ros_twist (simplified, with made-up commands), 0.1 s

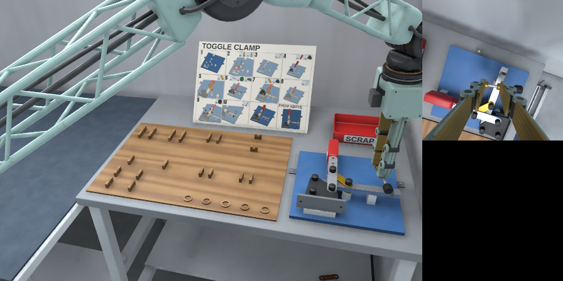R 175 -1016 121, 0 1 -100, -93 36 0, 37. Base. Camera -472 -406 744, 81 -20 -55, -28 -96 -6

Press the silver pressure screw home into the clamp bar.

twist: {linear: {x: -0.097, y: -0.042, z: -0.054}, angular: {x: -0.04, y: -0.04, z: -0.58}}
gripper: {position: 0.000}
cmd_vel: {linear: {x: 0.000, y: 0.000}, angular: {z: 0.00}}
